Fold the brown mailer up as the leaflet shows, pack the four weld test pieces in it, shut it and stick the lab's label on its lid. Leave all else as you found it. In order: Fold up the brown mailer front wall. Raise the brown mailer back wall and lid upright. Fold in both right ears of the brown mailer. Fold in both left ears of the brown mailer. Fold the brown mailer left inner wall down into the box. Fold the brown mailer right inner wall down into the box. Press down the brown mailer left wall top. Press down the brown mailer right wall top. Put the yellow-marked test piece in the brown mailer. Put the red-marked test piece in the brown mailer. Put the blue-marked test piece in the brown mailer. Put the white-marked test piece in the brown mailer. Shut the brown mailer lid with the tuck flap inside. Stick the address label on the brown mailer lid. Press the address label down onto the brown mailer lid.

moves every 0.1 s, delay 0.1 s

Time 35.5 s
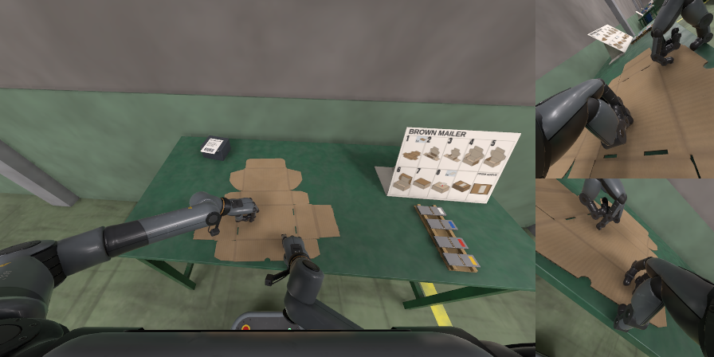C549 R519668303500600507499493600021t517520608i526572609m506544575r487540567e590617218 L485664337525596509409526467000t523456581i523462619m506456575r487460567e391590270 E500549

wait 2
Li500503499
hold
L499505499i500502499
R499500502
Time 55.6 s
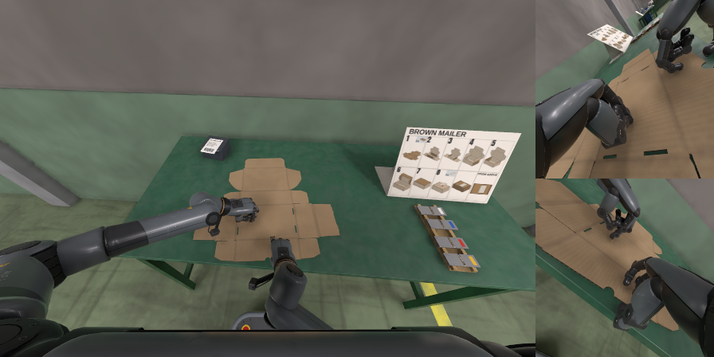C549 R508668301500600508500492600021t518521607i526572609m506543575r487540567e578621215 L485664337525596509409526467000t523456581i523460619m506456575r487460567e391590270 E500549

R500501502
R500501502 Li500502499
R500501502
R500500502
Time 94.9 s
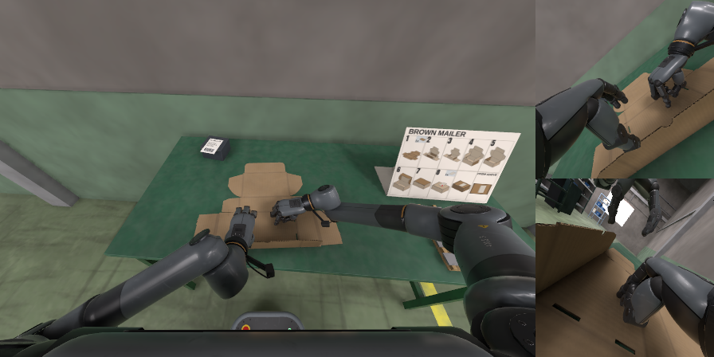C549 R510665334459591497409459495000t523544581i524549625m506544575r487540567e600584286 L486637313502594535494535407070t517496623i527410625m506410624r483409621e399610240 E500549

hold
R498493499
R500485498
R510478503500500499500i500502500
R523475508500501498500i500497499
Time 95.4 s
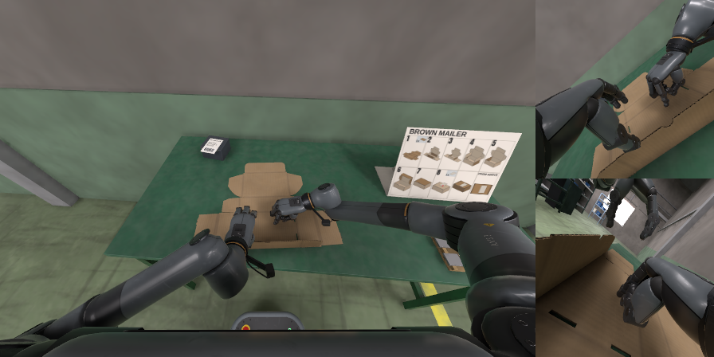C549 R511661333460592497409460495000t523544581i524552625m506544575r487540567e603579285 L486637313502594535495535406070t517496623i527410625m506410624r483409621e399610240 E500549

R529473512500501497500
R531473512500501497500i500498500 L501500499
R530473512500501498500
R529472512500501498500i500499500
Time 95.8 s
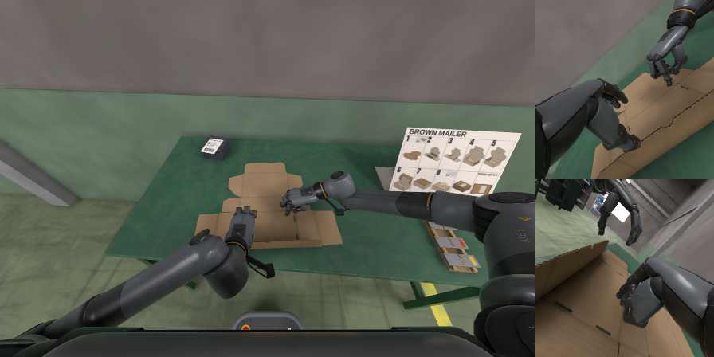C549 R523649338464593498407464497000t523544581i524548624m506544575r487540567e609569283 L486637313502594535494535407070t517496623i527410625m506410624r483409621e399610240 E500549

R529472511500500497500
R528475510500500497500
R518485506
hold
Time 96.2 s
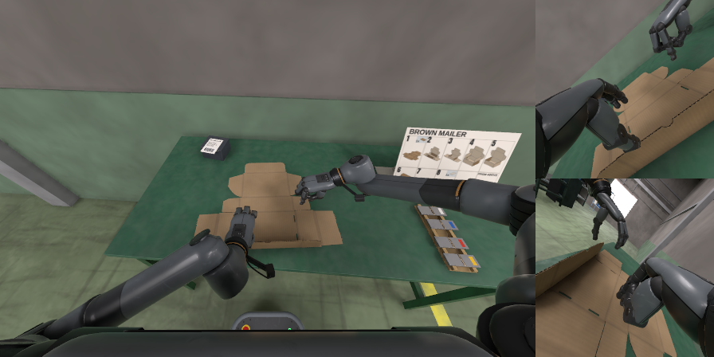C549 R536638343467594499406467498000t523544581i524548624m506544575r487540567e613561281 L486637313502594535494535407070t517496623i527410625m506410624r483409621e399610240 E500549

R500500501499500500500
hold
hold
hold
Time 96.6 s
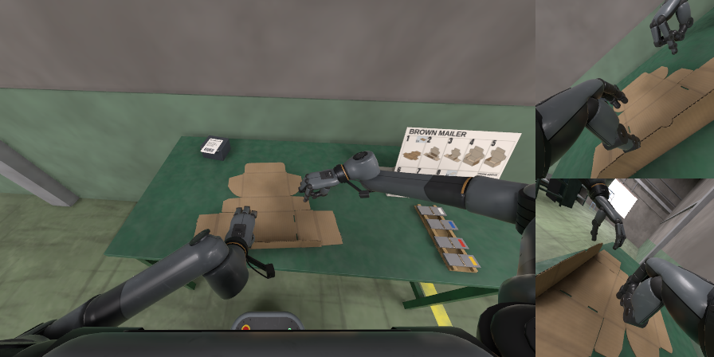C549 R536637343467594498406467498000t523544581i524548624m506544575r487540567e613561281 L486637313502594535495535406070t517496623i527410625m506410624r483409621e399610240 E500549

Rt500500508i501508503m500500504r500500501
Rt498492528i502527505m500501520r500499513
Rt495469541i504547502m500529543r500508537
Rt494450534i504546499m500555544r497544552
Rt496451516m500554528r495561541
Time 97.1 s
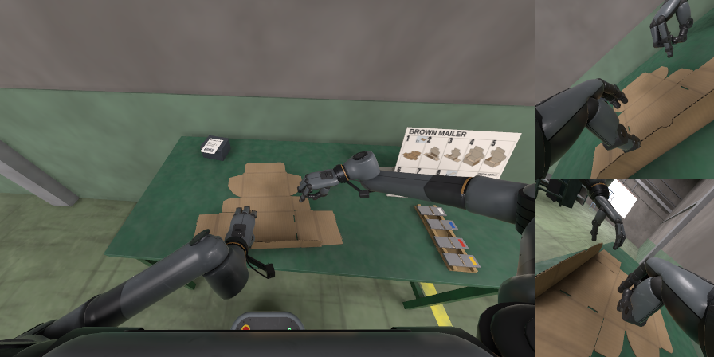C549 R536637343467594498406467498021t520529615i526579629m506555608r487541592e613561281 L486637313502594535494535406070t517496623i527410625m506410624r483409621e399610240 E500549

Rt498472502i502520495m500535507r496553518
Rt500487498i501510497m500517500r498525502
Rt500494499m500509500r499513498
Rt500496499r499509499
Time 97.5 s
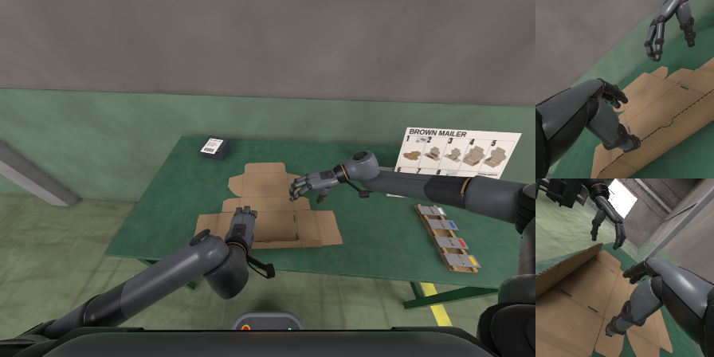C549 R536637343467594498406467498096t517490623i529604624m506603625r483599622e613561281 L486637313502594535494535406070t517496623i527410625m506410624r483409621e399610240 E500549

R499500501500501500500
R498498507500504502500
R495494517500509504500
R494490527500515505500
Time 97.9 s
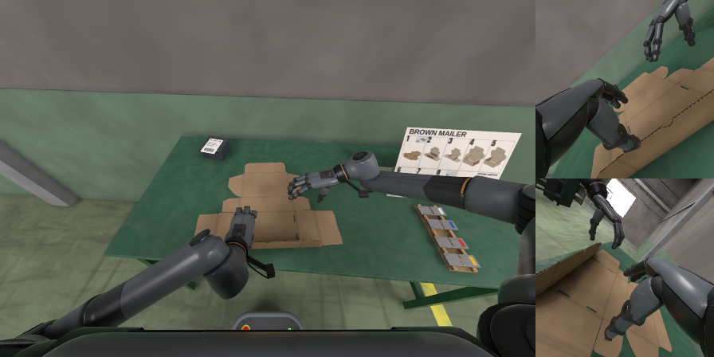C549 R535637345465594500406465502096t517487622i529606623m506607625r482607621e613562281 L486637313502594535494535406070t517496623i527410625m506410624r483409621e399610240 E500549

R493487536500521506500
R496485544498527508500e499506500
R502483551496532511500
R510483556494536512500
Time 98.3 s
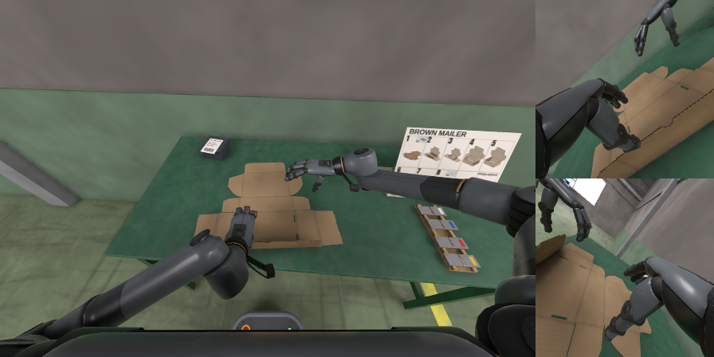C549 R533630363457590510417456534096t517487622i529606623m506607625r482607621e612565281 L486637313502594535494535406070t517496623i527410625m506410624r483409621e399610240 E500549

R519486558490540513500e498512499
R529491556486542515500
R539500550482544516500
R546510541478546517500
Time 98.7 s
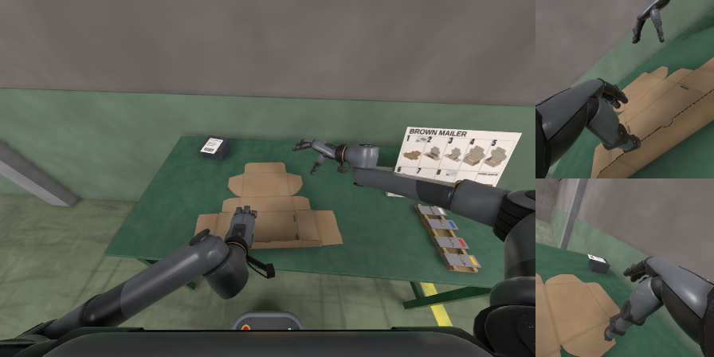C549 R542625387449583523461454580096t517487622i529606623m506607625r482607621e611570281 L486637313502594535494535406070t517496623i527410625m506410624r483409621e399610240 E500549

R550520528473545518500e497518494 L500500500
R548531513469543519500
R541539498465540520500e496520494
R533536492464538524500e495522495
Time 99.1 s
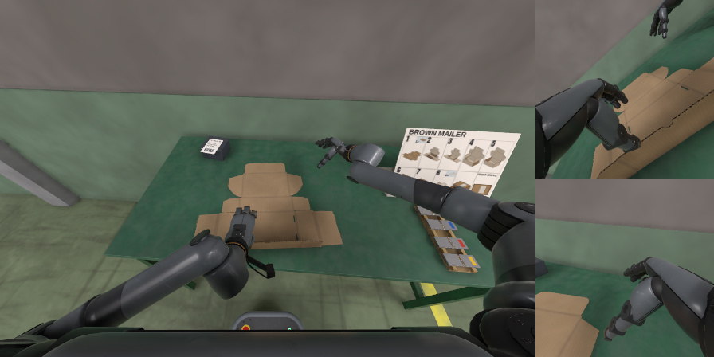C549 R562636397442578523529493595096t517487622i529606623m506607625r482607621e610577279 L486638313502594535495535406070t517496623i527410625m506410624r483409621e399610240 E500549

R522525488464536529500e494519497
R510516484465532531500e493517498
R500511480466526531500e492515498
R492506475467520531500e493514498
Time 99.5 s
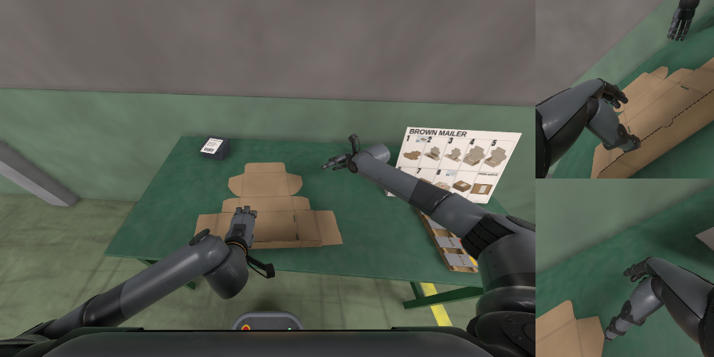C549 R569645391422559520558557558096t517487622i529606623m506607625r482607621e607584278 L486637313502594535494535406070t517496623i527410625m506410624r483409621e399610240 E500549

R486500474470514530500
R484494476474509527500e495510498
R484490479478506524500
R486489482483504521500
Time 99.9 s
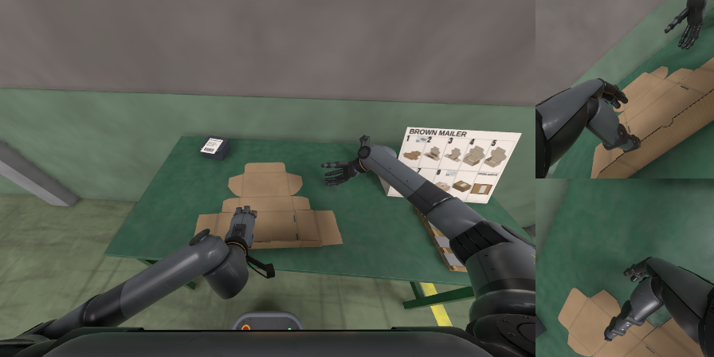C549 R563643381406529519532593516096t517487622i529606623m506607625r482607621e605589277 L486637313502594535494535406070t517496623i527410625m506410624r483409621e399610240 E500549

R489489486487502517500e495507498
R493491490491500512500
R496495494495499506500
hold
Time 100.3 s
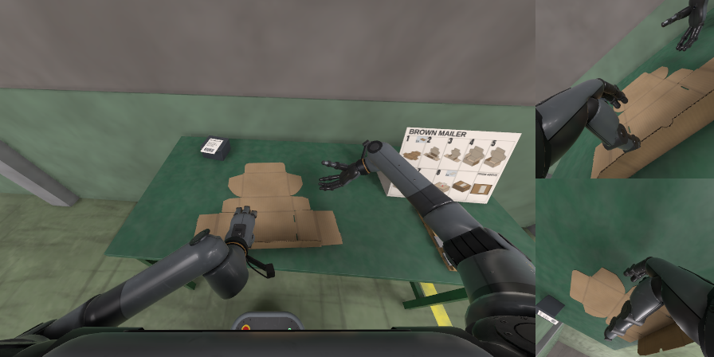C549 R559638375402511519511599498096t517487622i529606623m506607625r482607621e604591276 L486637313502594535494535407070t517496623i527410625m506410624r483409621e399610240 E500549

hold
hold
hold
L501499501
L502497504502500498500
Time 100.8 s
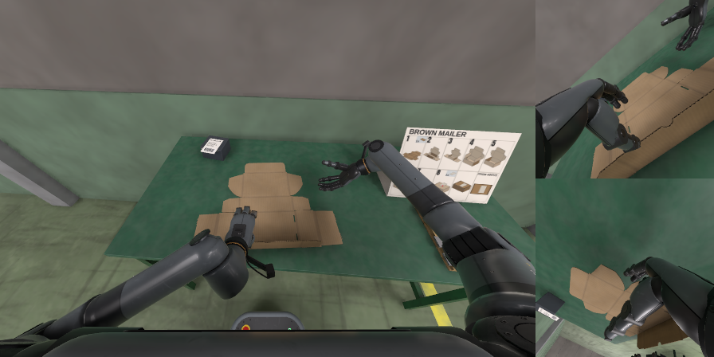C549 R559638375402511518510599497096t517487622i529606623m506607625r482607621e604591276 L487637313502594535494535406070t517496623i527410625m506410624r483409621e399610240 E500549

L503494507505500496500
L505491510508499495500
L507488513511499494500
L509484515513500492500
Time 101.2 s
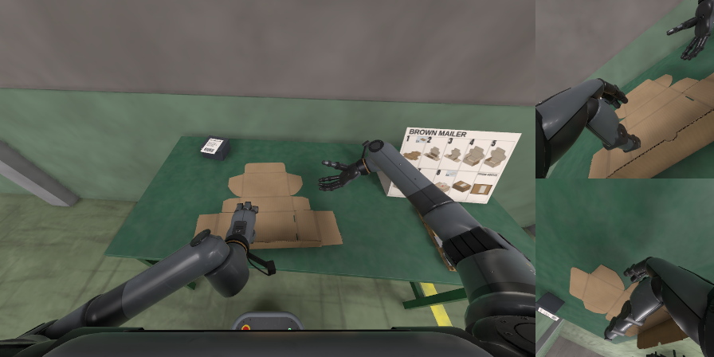C549 R559638375402511518510599497096t517487622i529606623m506607625r482607621e604591276 L489633317509589545498545411070t517496623i527410625m506410624r483409621e400611240 E500549

L511481517515501490500
L513477517517502489500
L515473515519504488500e505504496
L518469512520506487500
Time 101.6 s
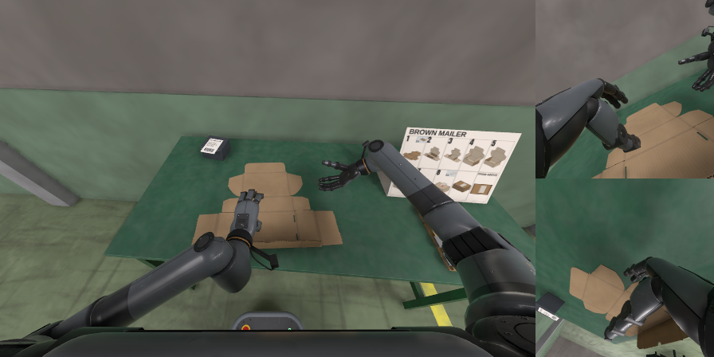C549 R559638375402511518510599497096t517487622i529606623m506607625r482607621e604591276 L495623325524573565505566425070t517496623i527410625m506410624r483409621e401612239 E500549

L520467509521509487500e506505495
L522466504521512488500
L525467498521514490500e507505495
L528468492520517491500e509506494
